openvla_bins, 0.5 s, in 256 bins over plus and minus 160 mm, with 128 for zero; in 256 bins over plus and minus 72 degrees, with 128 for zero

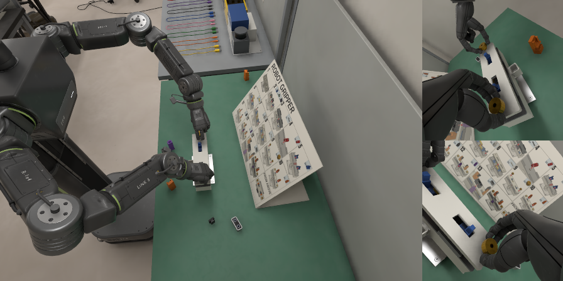R -35 135 861, 5 57 82, 96 -25 11, 23, tips 12 21 105, 20 57 105, 5 57 105, -8 36 47, -18 35 43. L -48 -27 971, 7 54 84, -28 -80 53, 23, tips 12 -21 105, 21 -57 105, 6 -57 105, -8 -35 47, -18 -35 43. Base. Camera 912, -7 -56 -83

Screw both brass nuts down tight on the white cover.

129 129 127 125 101 87 80 128 128 128 128 127 128 128 129 128 128 128 128 128 128 128 127 128 128 125 100 87 87 128 129 128 127 127 128 128 128 128 128 128 131 128 129 130 128 128 128
